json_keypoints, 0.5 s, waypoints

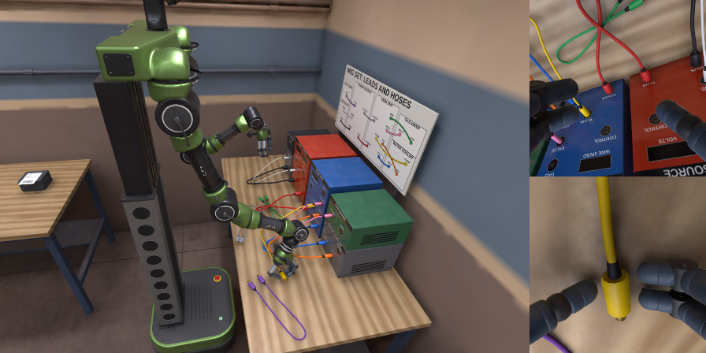R 435 -289 2, 4 -16 -99, 97 25 0, 29, tips 0 -24 130, 12 22 130, -12 23 131. L 462 225 337, 24 -14 -96, 50 87 0, 60, tips 0 39 137, 12 -38 138, -12 -38 138. Base. Camera 150 -1020 1061, 20 80 -56, 98 -21 4
{"right": {"points": [430.0, -270.5, 120.4, 411.3, -295.4, 2.0, 458.6, -283.0, 2.0], "thumb": [0.0, -23.6, 129.6], "index": [11.5, 22.3, 130.5], "middle": [-11.5, 22.6, 130.5]}, "left": {"points": [433.0, 241.3, 452.2, 481.7, 259.3, 336.8, 441.7, 189.9, 337.0], "thumb": [0.0, 39.1, 137.0], "index": [11.5, -38.1, 138.2], "middle": [-11.5, -38.1, 138.4]}, "base": [0.0, 0.0, 0.000]}

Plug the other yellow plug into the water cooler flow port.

{"right": {"points": [430.6, -272.9, 118.2, 417.2, -296.5, -0.2, 454.0, -286.9, -0.2], "thumb": [0.0, -16.3, 126.6], "index": [11.5, 17.3, 129.1], "middle": [-11.5, 17.3, 129.2]}, "left": {"points": [432.6, 241.4, 452.4, 481.3, 259.2, 337.1, 441.5, 190.0, 337.2], "thumb": [0.0, 38.4, 136.6], "index": [11.5, -37.5, 137.8], "middle": [-11.5, -37.4, 138.0]}}
